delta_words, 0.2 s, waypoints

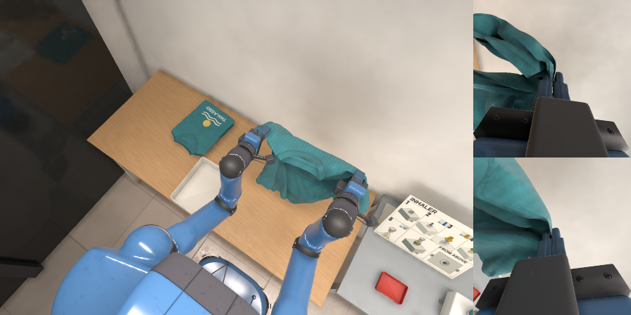R 384 826 317, 54 37 76, 21 -93 30, 3. L 100 868 506, 53 34 77, 15 -94 31, 7. Base. Camera 2388, 0 91 42, 100 0 0

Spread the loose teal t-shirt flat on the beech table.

R left 5 down 3 away 16 tipnear 1 cw 1 tipleft 1 close 3 L right 9 down 46 near 3 tipnear 1 ccw 1 tipright 2 close 1 B500500500
